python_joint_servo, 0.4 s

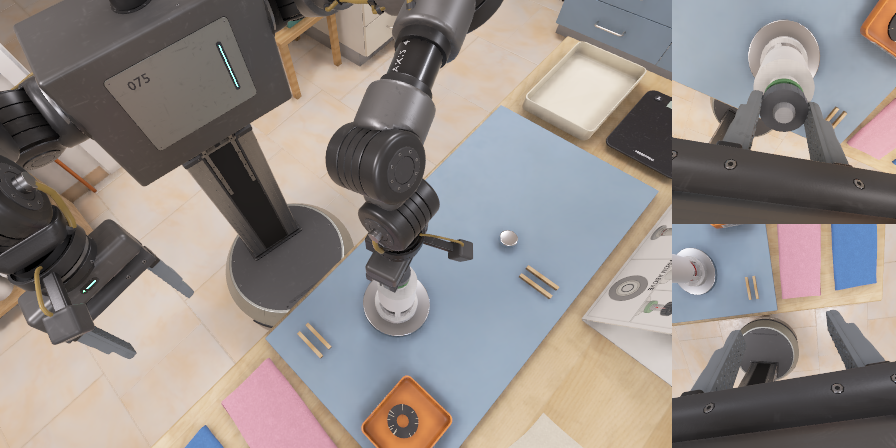R joints 144 30 -114 115 -69 30 -20, 486 -198 402, 25 7 -96, 26 -97 0, 80. L joints 115 10 -116 88 -70 25 12, 562 108 213, 0 0 -100, 43 -90 0, 42. Torso joints 802. Base. Camera 736 -43 840, -44 17 -88, 57 81 -12
right.servo_j([2.516, 0.524, -1.987, 2.004, -1.200, 0.520, -0.355])
right.gripper.move(0.080)
left.servo_j([2.002, 0.169, -2.026, 1.529, -1.214, 0.436, 0.210])
left.gripper.move(0.042)
torso.move(0.802)
base.move(0.000, 0.000, 0.000)

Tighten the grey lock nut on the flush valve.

right.servo_j([2.515, 0.524, -1.988, 2.003, -1.200, 0.520, -0.356])
left.servo_j([2.036, 0.156, -2.093, 1.543, -1.139, 0.467, -0.300])
left.gripper.move(0.037)
